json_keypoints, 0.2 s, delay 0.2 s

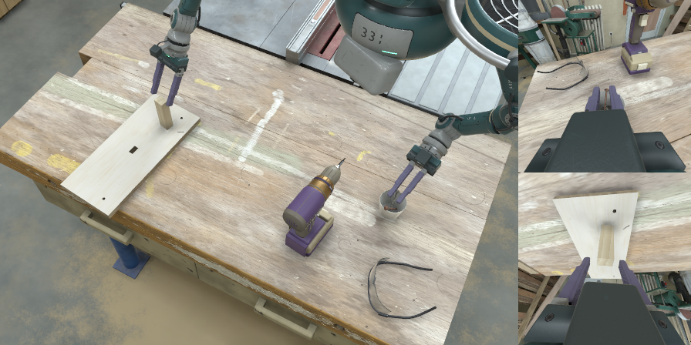R 214 -553 143, 48 -14 -87, 26 97 -1, 55. L 184 146 88, 88 -24 -42, -26 -97 0, 17. Camera 994 187 1300, -49 -27 -83, -47 88 -1
{"right": {"points": [156.1, -536.8, 246.5, 204.0, -589.5, 142.8, 223.6, -516.8, 142.3]}, "left": {"points": [79.3, 174.0, 139.1, 179.4, 127.7, 88.4, 189.1, 163.7, 88.4]}}

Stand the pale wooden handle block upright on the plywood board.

{"right": {"points": [148.5, -531.8, 305.0, 193.6, -595.3, 201.3, 219.1, -500.2, 200.9]}, "left": {"points": [64.2, 177.1, 198.7, 159.7, 112.3, 148.8, 179.4, 185.2, 148.7]}}
